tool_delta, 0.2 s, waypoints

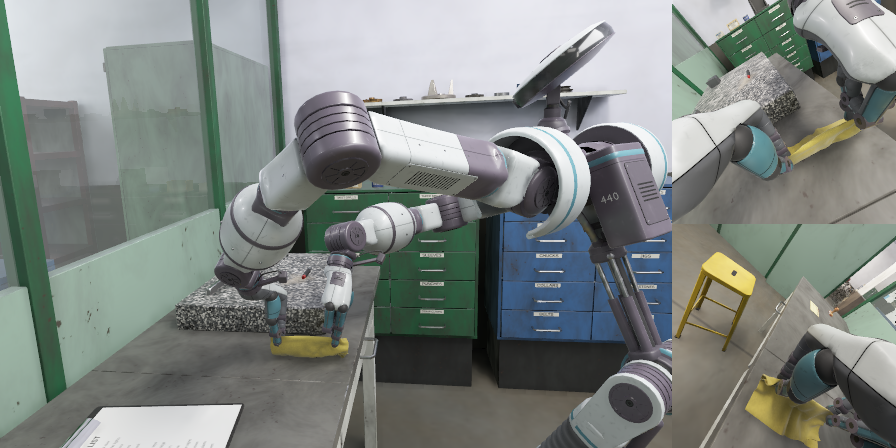R -23 493 1087, -16 99 2, -19 -1 -98, 0, tips 21 47 154, 26 66 156, 9 56 79. L -163 494 1114, 9 100 -2, -19 0 -98, 0, tips 22 -45 154, 25 -64 155, 9 -56 79. Camera 1401, -1 19 98, 100 4 0

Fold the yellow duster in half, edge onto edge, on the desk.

R504522526500500500500t501514496i501485494m500500500 L497523525499500500500t501483495i503512496m500500500
